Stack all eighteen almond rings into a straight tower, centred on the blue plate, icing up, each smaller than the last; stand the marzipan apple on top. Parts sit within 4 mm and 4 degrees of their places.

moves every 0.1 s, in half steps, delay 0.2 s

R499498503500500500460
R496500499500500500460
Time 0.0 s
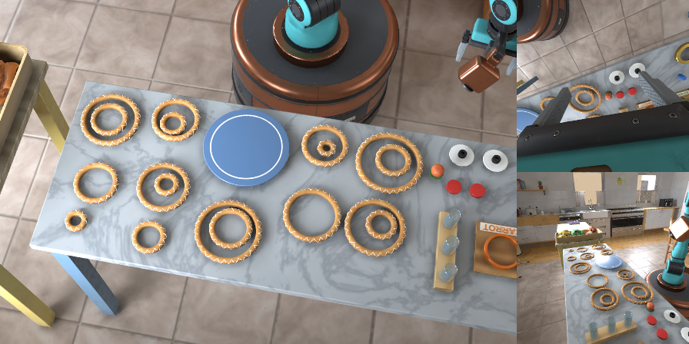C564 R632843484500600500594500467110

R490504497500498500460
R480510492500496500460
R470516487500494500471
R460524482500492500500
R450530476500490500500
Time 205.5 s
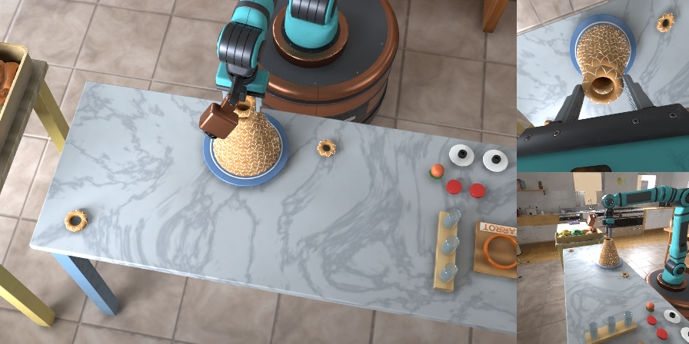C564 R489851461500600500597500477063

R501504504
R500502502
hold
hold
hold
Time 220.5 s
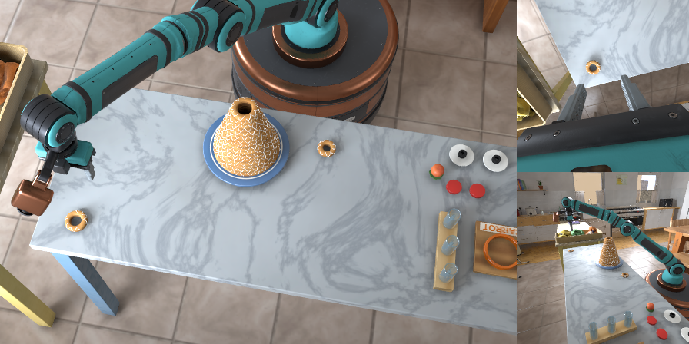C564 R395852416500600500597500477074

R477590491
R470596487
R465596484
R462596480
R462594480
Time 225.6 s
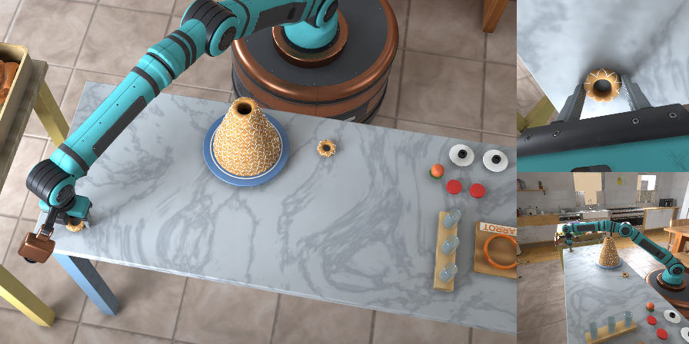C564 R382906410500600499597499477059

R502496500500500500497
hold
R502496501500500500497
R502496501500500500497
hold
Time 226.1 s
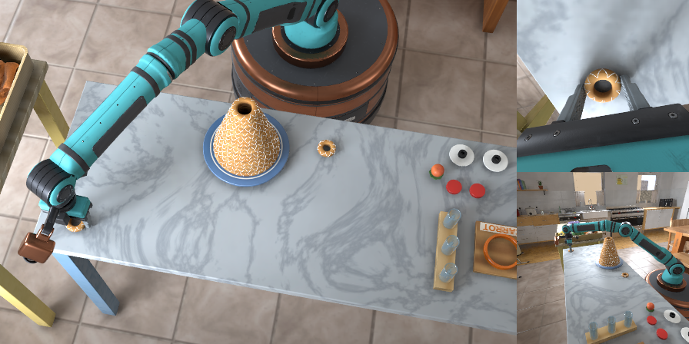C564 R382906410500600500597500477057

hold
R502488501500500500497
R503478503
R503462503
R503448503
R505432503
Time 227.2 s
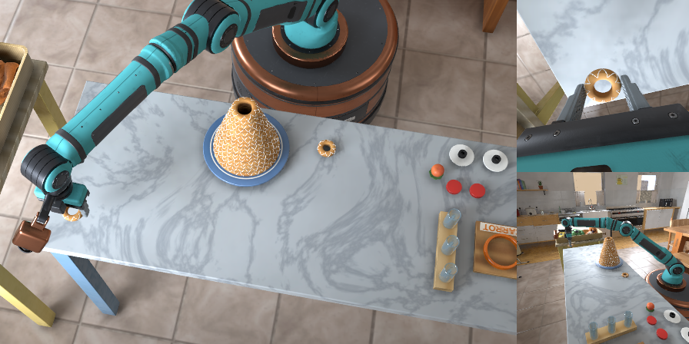C564 R386887412500600499597500477057

R593424544
R592426544
R590426544
R590426544500498500500
R590424544
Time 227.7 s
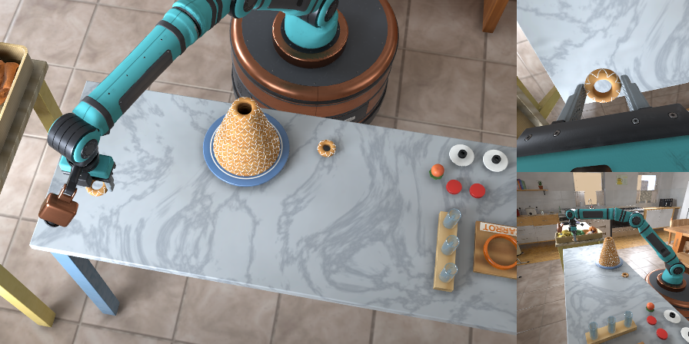C564 R406870421500600499598500479057

R590424548
R590426548500498500500
R592430548
R596438547500498500500
R598448549500498500500
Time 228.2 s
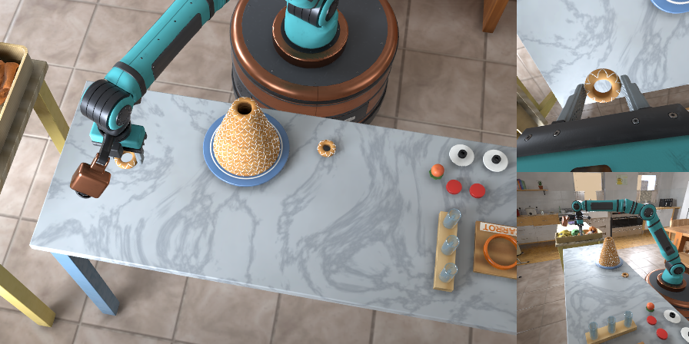C564 R425854432500600499598500481057

R602460551
R606470550500498500500
R612482549
R616490549500498498500
R617494549500498498500
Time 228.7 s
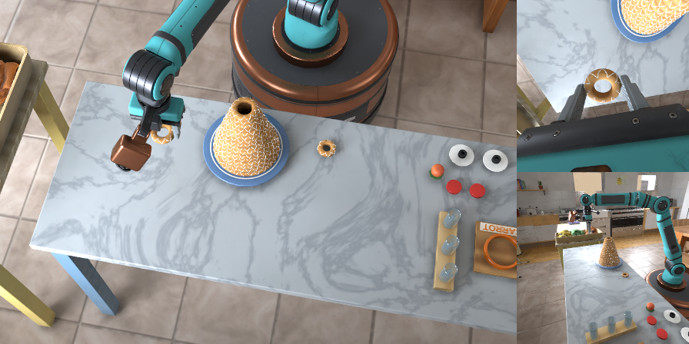C564 R448846442499600499598501482057

R615496547
R615496548500498500500
R613498548
R604498546500498500500
R589500543
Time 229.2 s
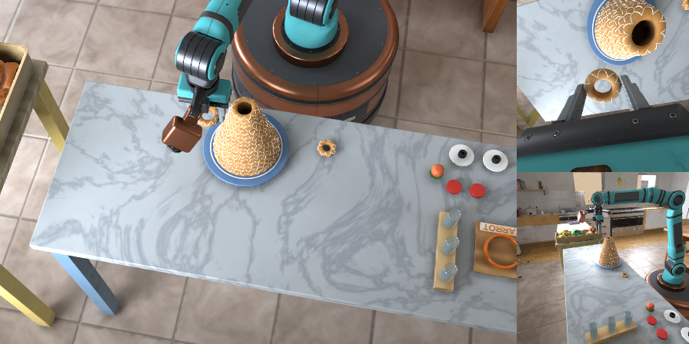C564 R474845453499600499599500483057

R571502536
R556506529
R536512518
R520518511
R507516505
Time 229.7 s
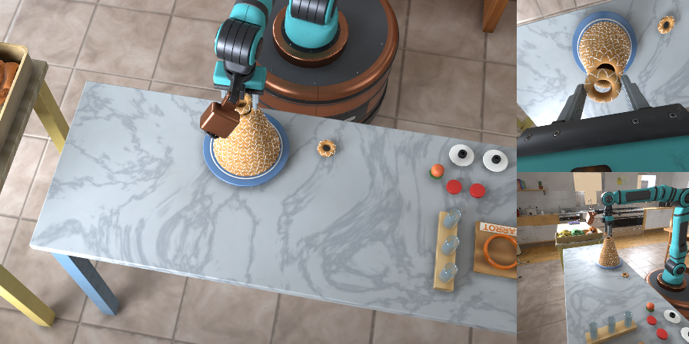C564 R489847460499600499599500484057

R503512504
R501506504
R501504504
R500502502
hold
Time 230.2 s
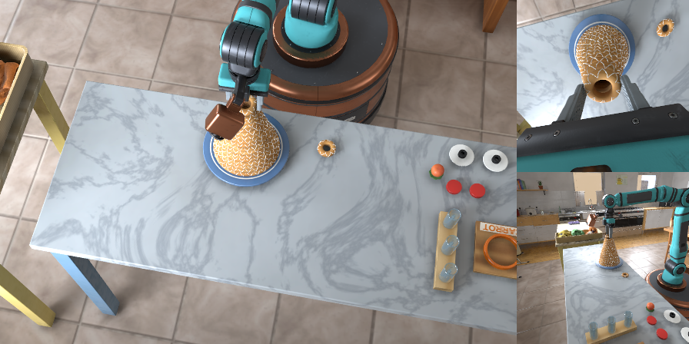C564 R490850461500600499599500484057

hold
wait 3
R498498502
hold
hold
hold
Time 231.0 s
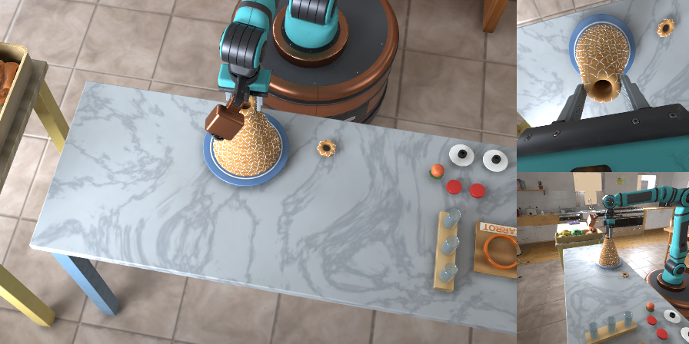C564 R490850461500600499599500484057

R500498502
R501500504
R499502504
R499504504
R500504502
R502504500
R502502500
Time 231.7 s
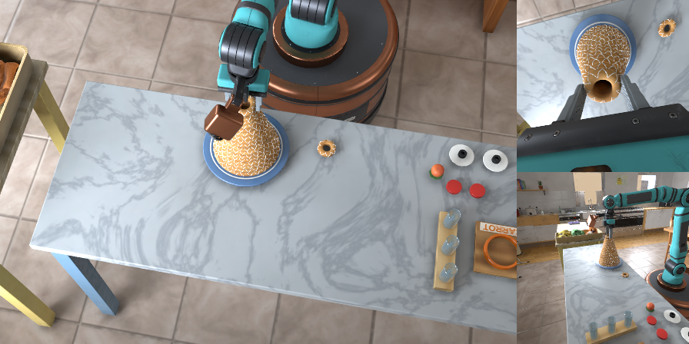C564 R490851461500600499599500484057

hold
R500500502
R501502504
hold
R500502502
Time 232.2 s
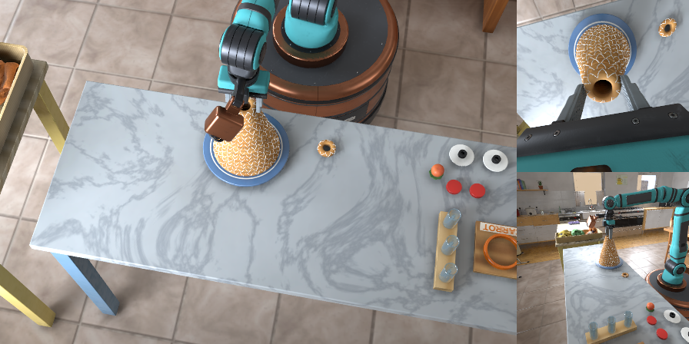C564 R490852461500600499599500484057

R500498502
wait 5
R500498502500500500514
hold
hold
hold
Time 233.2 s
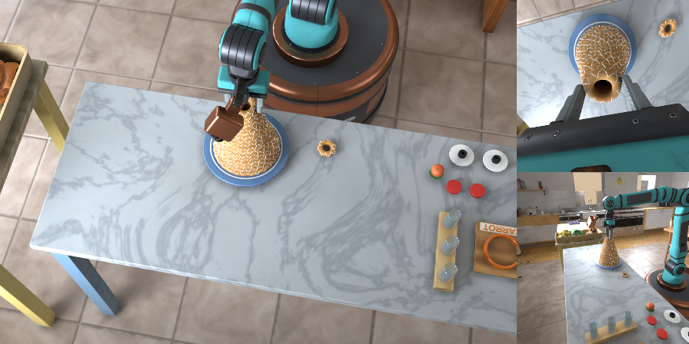C564 R490853461500600499599500484071

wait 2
R500490502500500500497
R500480502
R500464502
R506454501
R524448500
R549452500500498500500
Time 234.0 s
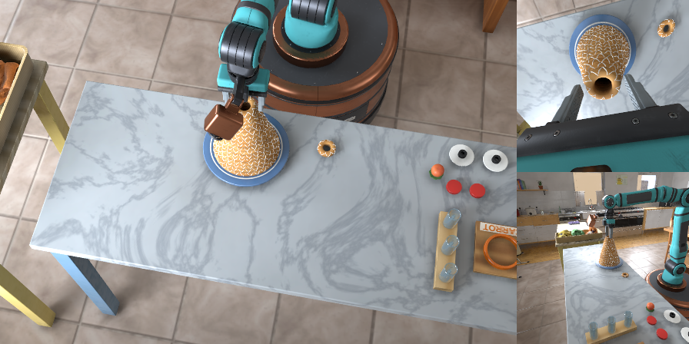C564 R490849461500600499599500484068

R579468501500496500503
R602486501500494500500
R615500500500494500497
R617504499500492500500
R617504500500492498500
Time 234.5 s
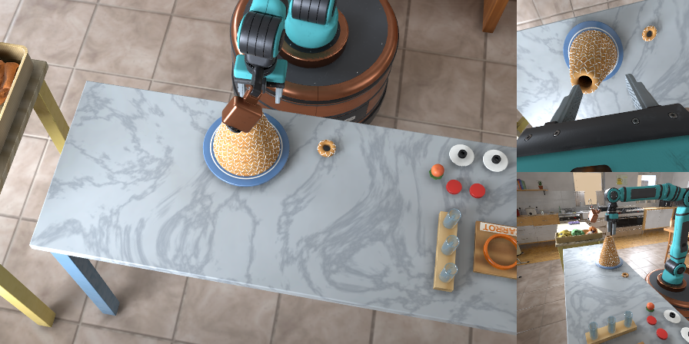C564 R504842461500600499599500486070

R617504501500494498500
R617510503500494498500
R613522502500494500500
R597550503500492498503
R574574502500492498500
